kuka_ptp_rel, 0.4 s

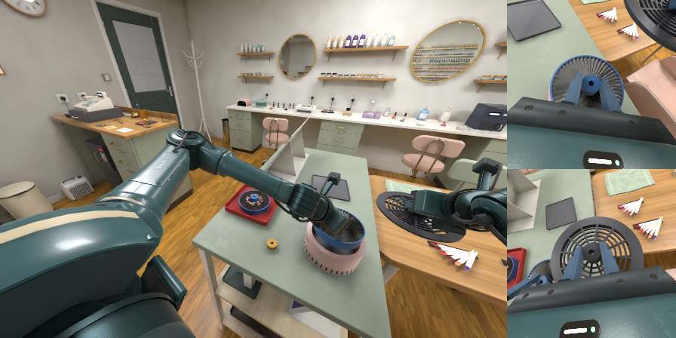R joints 56 18 -42 102 -153 86 34, 602 -67 235, 74 22 -64, 27 -96 -1, 30. L joints 93 43 -107 116 -146 49 75, 536 82 152, 70 -34 -63, -43 -90 0, 31. Torso joints 377. Base. Head 39 30. Camera 100 57 530, 67 54 -51, 63 -78 0

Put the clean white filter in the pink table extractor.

R: GRIP(0.0)
L: PTP_REL {A1 -3.82, A2 -0.42, A3 -0.41, A4 -1.27, A5 -4.77, A6 -0.84, A7 1.77}
L: GRIP(0.0)
